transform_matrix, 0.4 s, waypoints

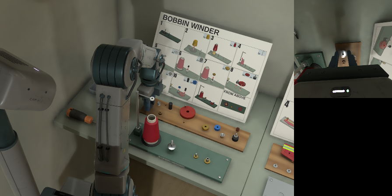R 489 29 35, 0 0 -100, 99 -15 0, 27. Base. Camera -419 -249 1046, 66 21 -72, 31 -95 1
matrix: 0.151 0.988 0.003 0.489 0.988 -0.151 0.000 0.029 0.000 0.003 -1.000 0.035; gripper: 0.027
base: 0.000 0.000 0.000

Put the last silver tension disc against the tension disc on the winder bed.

matrix: 0.152 0.988 0.003 0.477 0.988 -0.152 0.000 0.008 0.000 0.003 -1.000 0.086; gripper: 0.021
